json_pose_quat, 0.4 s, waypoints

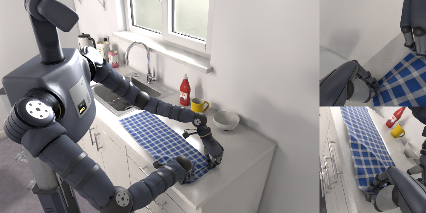R 488 34 925, 3 0 -100, 7 100 0, 0, tips 16 42 122, 21 57 124, 4 58 124, -12 55 121, -27 56 109. L 624 142 928, 2 2 -100, -67 74 0, 0, tips 15 -37 125, 21 -51 126, 4 -51 126, -12 -47 122, -28 -49 109. Camera 498 -744 1789, -11 85 -52, 99 11 -3
{"right": {"position": [0.488, 0.034, 0.925], "rotation": [0.017, 0.034, 0.999, 0.001], "gripper": 0.000, "thumb": [0.016, 0.042, 0.122], "index": [0.021, 0.057, 0.124], "middle": [0.004, 0.058, 0.124], "ring": [-0.012, 0.055, 0.121], "little": [-0.027, 0.056, 0.109]}, "left": {"position": [0.624, 0.142, 0.928], "rotation": [0.013, -0.359, 0.933, 0.004], "gripper": 0.000, "thumb": [0.015, -0.037, 0.125], "index": [0.021, -0.051, 0.126], "middle": [0.004, -0.051, 0.126], "ring": [-0.012, -0.047, 0.122], "little": [-0.028, -0.049, 0.109]}}

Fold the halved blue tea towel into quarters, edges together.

{"right": {"position": [0.491, 0.032, 0.942], "rotation": [0.016, 0.030, 0.999, 0.000], "thumb": [0.016, 0.045, 0.121], "index": [0.021, 0.055, 0.124], "middle": [0.004, 0.057, 0.123]}, "left": {"position": [0.624, 0.144, 0.945], "rotation": [0.013, -0.360, 0.933, 0.005], "thumb": [0.017, -0.053, 0.120], "index": [0.020, -0.042, 0.122], "middle": [0.004, -0.047, 0.124], "ring": [-0.012, -0.047, 0.121]}}
